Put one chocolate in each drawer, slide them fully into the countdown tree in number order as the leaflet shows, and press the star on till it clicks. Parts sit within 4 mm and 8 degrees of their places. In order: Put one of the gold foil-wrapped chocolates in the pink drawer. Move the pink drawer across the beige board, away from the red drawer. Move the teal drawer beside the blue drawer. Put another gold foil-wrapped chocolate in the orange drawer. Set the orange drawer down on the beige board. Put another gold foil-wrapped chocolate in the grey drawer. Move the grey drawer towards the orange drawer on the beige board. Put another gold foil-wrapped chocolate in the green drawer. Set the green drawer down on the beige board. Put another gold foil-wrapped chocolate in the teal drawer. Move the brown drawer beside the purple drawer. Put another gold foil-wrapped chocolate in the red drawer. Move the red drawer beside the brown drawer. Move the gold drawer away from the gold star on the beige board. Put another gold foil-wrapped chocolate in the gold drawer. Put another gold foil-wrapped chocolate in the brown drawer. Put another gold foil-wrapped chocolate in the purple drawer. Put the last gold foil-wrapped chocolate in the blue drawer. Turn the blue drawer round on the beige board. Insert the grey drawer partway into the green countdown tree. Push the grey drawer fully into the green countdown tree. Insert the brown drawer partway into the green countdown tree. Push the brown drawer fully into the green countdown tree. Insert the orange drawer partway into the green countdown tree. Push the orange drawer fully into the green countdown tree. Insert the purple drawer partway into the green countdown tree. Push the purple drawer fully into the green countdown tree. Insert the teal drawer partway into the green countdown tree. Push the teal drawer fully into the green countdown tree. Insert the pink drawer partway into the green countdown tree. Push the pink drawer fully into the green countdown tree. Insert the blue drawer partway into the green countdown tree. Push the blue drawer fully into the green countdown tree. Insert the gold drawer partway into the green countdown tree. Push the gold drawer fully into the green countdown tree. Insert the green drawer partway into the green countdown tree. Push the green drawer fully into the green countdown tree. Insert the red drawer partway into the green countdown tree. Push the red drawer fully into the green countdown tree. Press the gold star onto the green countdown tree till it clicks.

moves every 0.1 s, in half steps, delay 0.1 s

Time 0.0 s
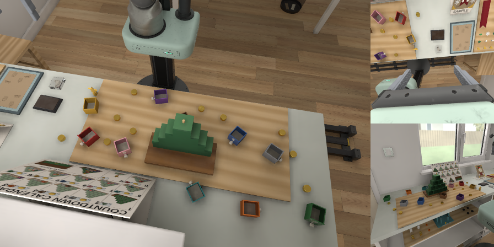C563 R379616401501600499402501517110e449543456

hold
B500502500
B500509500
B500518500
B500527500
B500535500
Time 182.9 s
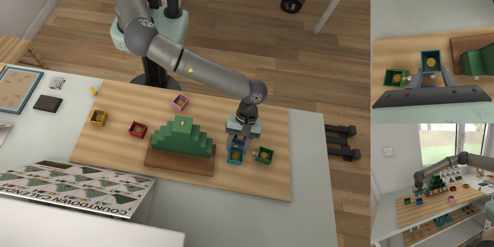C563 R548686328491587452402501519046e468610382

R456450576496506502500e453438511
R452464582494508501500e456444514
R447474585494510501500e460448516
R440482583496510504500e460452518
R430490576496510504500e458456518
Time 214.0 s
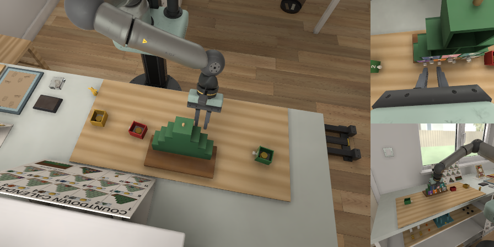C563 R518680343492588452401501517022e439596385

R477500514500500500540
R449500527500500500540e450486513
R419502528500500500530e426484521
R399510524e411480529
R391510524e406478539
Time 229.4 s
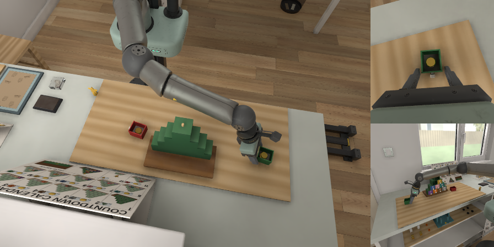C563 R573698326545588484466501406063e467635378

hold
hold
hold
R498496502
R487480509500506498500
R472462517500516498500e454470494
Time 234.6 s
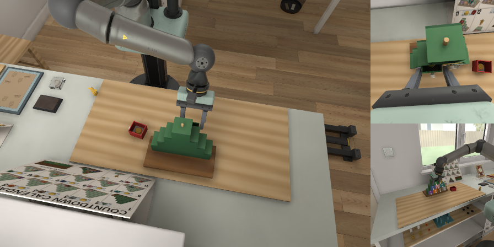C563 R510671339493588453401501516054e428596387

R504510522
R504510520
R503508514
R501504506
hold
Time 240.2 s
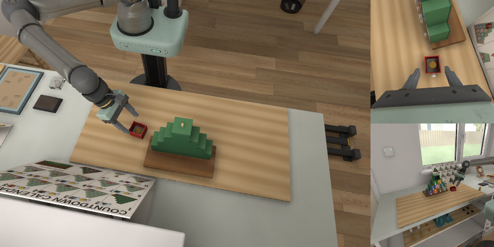C563 R456688350546588485467501406063e365627423

R500500500
hold
R500504500
R500518500
R500530500500502500500
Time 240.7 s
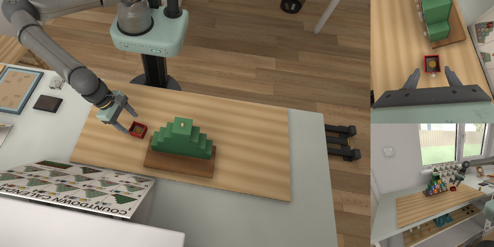C563 R456690350546588485467501406063e365628423

R500536500
R500536500e498520500
R500530500e500520498
R500520500e500512498
Re500502500
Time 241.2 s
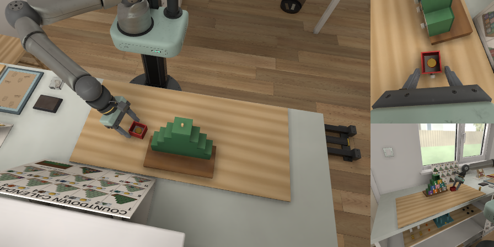C563 R456698350546588485466501406063e365632422

hold
hold
hold
R500502500500500500481
hold
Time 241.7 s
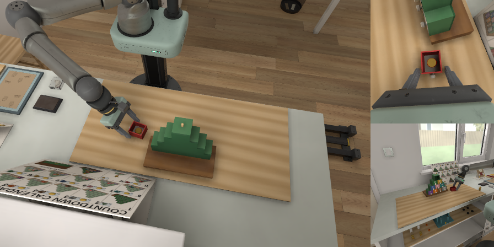C563 R456698350546588485466501406049e365632422

R500500500
hold
R500492500500502500500
R506468501498508500500
R516444504498518498500
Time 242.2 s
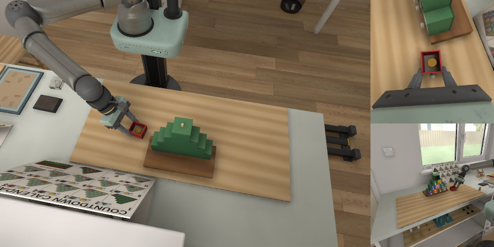C563 R456697350546588484465501406046e365632422

R533428511498530496500e506442505
R550422519498538496500e512430501
R564426524496544496500e525418492
R574436527497548494500e538416482
R579446530495550493500e553418469
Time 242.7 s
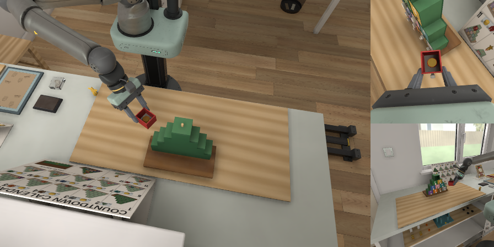C563 R469677354540585467436500423046e368614423

R581454530494552495500e567424456
R583458532494554495500e582434444
R586462528495552493500
R588462521494548495500
R582464504494544497500
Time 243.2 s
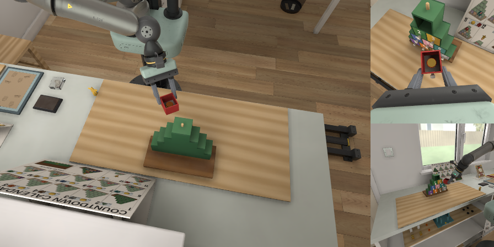C563 R492665362522581446407501463046e389594409

R564472478494536497500e603472454
R542482460496528498500e572492465
R518492456498518500500e544502478
R503500464498510500500
R498502480
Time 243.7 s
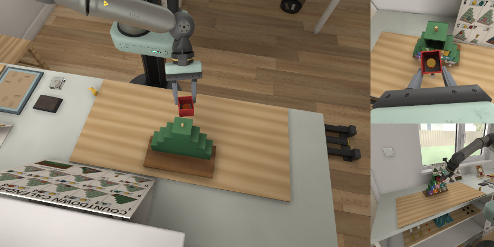C563 R504659354507579439401500489046e413587398

R499500494500502500500
hold
hold
R498500496
R497502490502500500500
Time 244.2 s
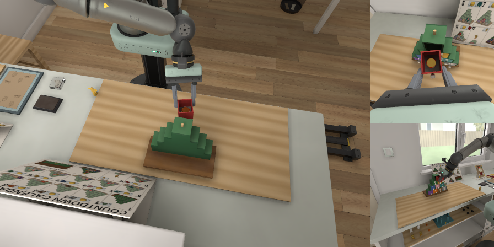C563 R504659352506579439400501491046e414587397

R497504488
R497504490
R497506494
R495506493
R492504495500502500500
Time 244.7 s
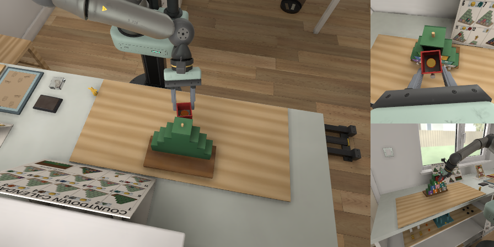C563 R503661349506579440400501491046e413588397

R494500495500506500500
R499498492502512500500
R501496486506518501500
R502496482510520501500
R504494482512520499500e523508486
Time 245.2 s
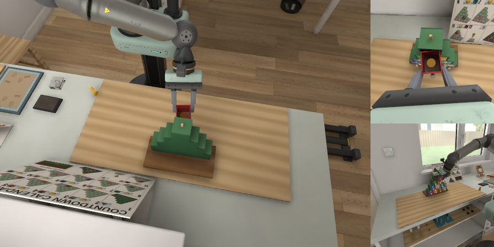C563 R503660347500582442400501501047e416588396

R502494480512518499500e519512486
R502496480512516499500
R500496480510512499500
R500498480508506499500
R500500482
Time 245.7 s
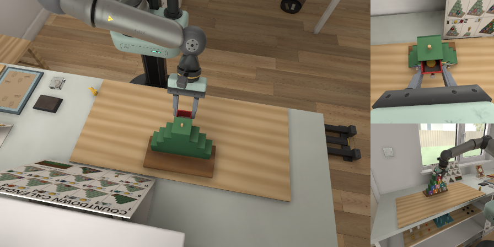C563 R503659341493588453401501515047e421590393

R499502486
hold
hold
hold
R500500500500500500508
hold
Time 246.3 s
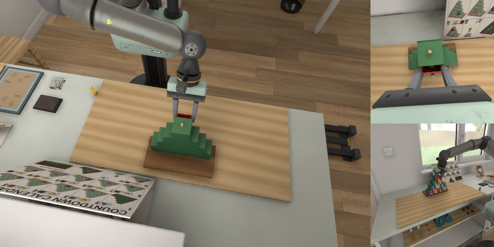C563 R503660339493588453401501515047e421591392

hold
hold
R501502506
R502508516498498500500
R504512524
